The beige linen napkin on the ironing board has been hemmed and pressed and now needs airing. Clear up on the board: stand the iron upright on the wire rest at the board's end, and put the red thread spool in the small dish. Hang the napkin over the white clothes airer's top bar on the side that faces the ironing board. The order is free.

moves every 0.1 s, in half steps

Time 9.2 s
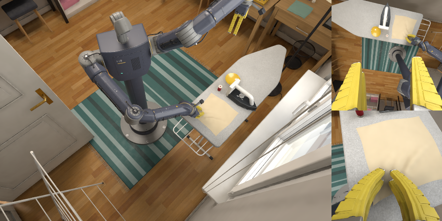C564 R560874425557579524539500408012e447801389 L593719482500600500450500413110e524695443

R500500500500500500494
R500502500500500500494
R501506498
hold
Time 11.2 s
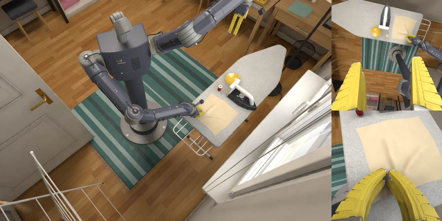C564 R560874425557579524539500408004e447801389 L593719482500600500450500413110e524695443

hold
hold
hold
hold
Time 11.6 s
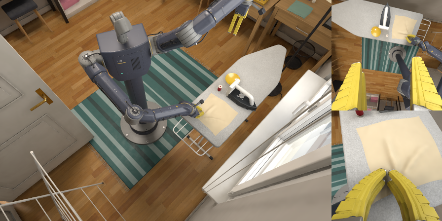C564 R560874425557579524539500408004e447801389 L593719482500600500450500413110e524695443

hold
hold
hold
hold
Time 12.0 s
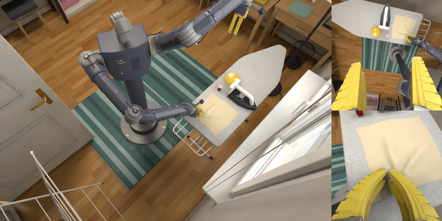C564 R560874425557579524539500408004e447801389 L593719482500600500450500413110e524695443

hold
hold
hold
hold
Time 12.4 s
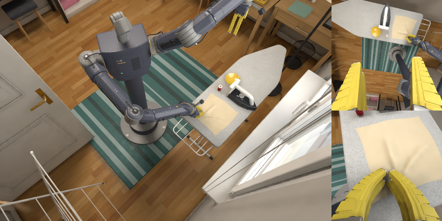C564 R560874425557579524539500408004e447801389 L593719482500600500450500413110e524695443

hold
hold
hold
hold
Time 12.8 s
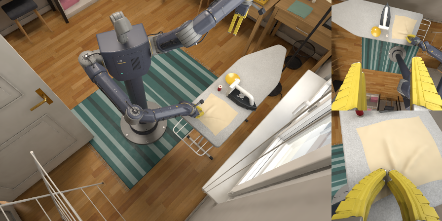C564 R560874425557579524539500408004e447801389 L593719482500600500450500413110e524695443

hold
hold
hold
hold
